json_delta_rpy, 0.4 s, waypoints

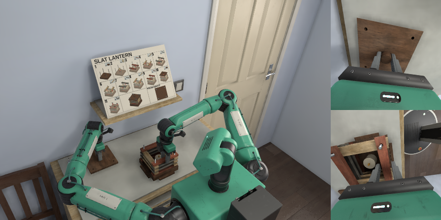R 424 4 126, 0 0 -100, -100 0 0, 33. L 697 271 39, 0 0 -100, -100 0 0, 29. Base. Camera -385 572 1139, 67 -46 -58, -54 -84 4

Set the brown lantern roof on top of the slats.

{"right": {"position": {"x": 63.3, "y": -77.0, "z": 29.2}, "rotation": {"roll": 0.3, "pitch": -0.3, "yaw": 12.3}}, "left": {"position": {"x": -99.9, "y": 17.4, "z": 48.2}, "rotation": {"roll": -3.8, "pitch": -2.4, "yaw": -0.1}, "grip": 0.00}}
